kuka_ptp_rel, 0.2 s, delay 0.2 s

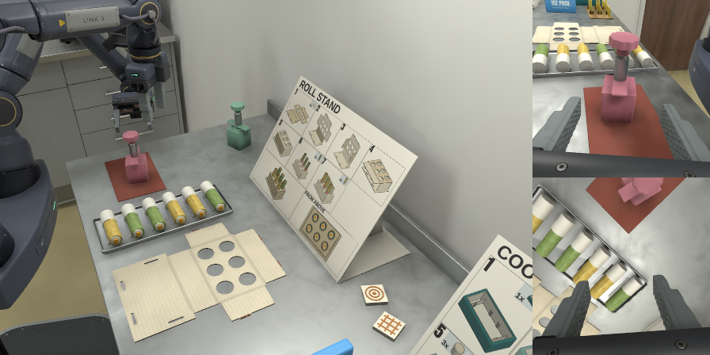R joints -51 42 -22 67 -2 85 58, 462 47 1121, -1 -1 -100, 42 91 -1, 60. L joints 38 35 0 102 41 85 34, 386 236 984, 0 -97 -26, -100 0 0, 76. Torso joints 529. Base. Camera 537 -944 1610, 15 80 -58, 98 -19 -1

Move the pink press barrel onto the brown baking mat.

END
